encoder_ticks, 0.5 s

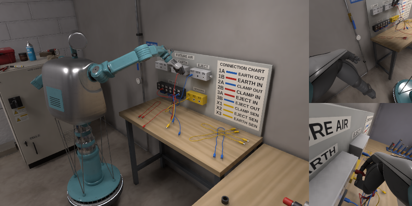R joints -42 127 39 81 75 -82 138, 559 -544 311, 42 -7 -90, -30 -95 -7, 0, tips 17 36 106, 19 56 108, 6 45 62. L joints -20 54 49 128 101 -86 1, 306 350 231, -17 -38 -91, -91 42 0, 96, tips 15 12 123, 21 -106 124, 4 -106 125. Torso joints 317. Base. Camera -812 -1308 790, 73 55 -41, 58 -81 -6
1572,3491,2487,2971,2903,1117,3622,0,17,36,106,19,56,108,6,45,62,1817,2664,2600,3506,3194,1064,2062,96,15,12,123,21,-106,124,4,-106,125,317,0,0,2048

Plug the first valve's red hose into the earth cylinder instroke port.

1547,3518,2496,2924,2916,1132,3605,0,21,59,90,25,33,90,6,44,63,1818,2667,2596,3502,3193,1067,2062,96,15,12,123,21,-106,124,4,-106,125,317,0,0,2048
